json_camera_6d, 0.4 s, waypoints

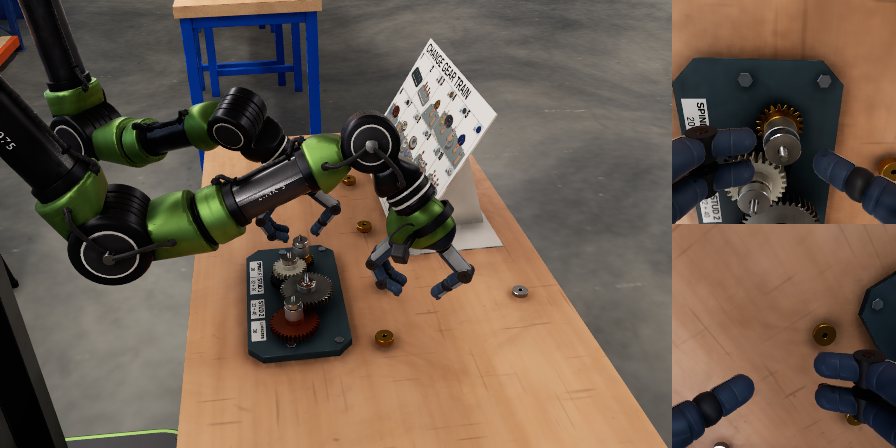R 114 97 932, 3 85 53, -93 -17 32, 37, tips 0 -27 129, 12 27 130, -12 27 130. L -61 21 1140, 9 84 53, 99 -10 0, 36, tips 0 27 130, 12 -26 130, -12 -26 131. Base. Camera 698, -2 -85 -53
{"right": {"position": [0.114, 0.097, 0.932], "rotation": [-0.361, 0.505, -0.784, -0.932, -0.172, 0.319], "gripper": 0.037, "thumb": [0.000, -0.027, 0.129], "index": [0.012, 0.027, 0.130], "middle": [-0.012, 0.027, 0.130]}, "left": {"position": [-0.061, 0.021, 1.140], "rotation": [-0.055, -0.526, 0.849, 0.995, -0.101, 0.001], "gripper": 0.036, "thumb": [0.000, 0.027, 0.130], "index": [0.012, -0.026, 0.130], "middle": [-0.012, -0.026, 0.131]}, "base": [0.000, 0.000, 0.000]}

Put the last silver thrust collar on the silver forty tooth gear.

{"right": {"position": [0.114, 0.097, 0.932], "rotation": [-0.361, 0.505, -0.784, -0.932, -0.171, 0.319], "gripper": 0.037, "thumb": [0.000, -0.028, 0.129], "index": [0.012, 0.027, 0.130], "middle": [-0.012, 0.027, 0.130]}, "left": {"position": [-0.061, 0.006, 1.131], "rotation": [-0.055, -0.526, 0.849, 0.995, -0.101, 0.001], "gripper": 0.037, "thumb": [0.000, 0.028, 0.130], "index": [0.012, -0.027, 0.130], "middle": [-0.012, -0.027, 0.131]}, "base": [0.000, 0.000, 0.000]}
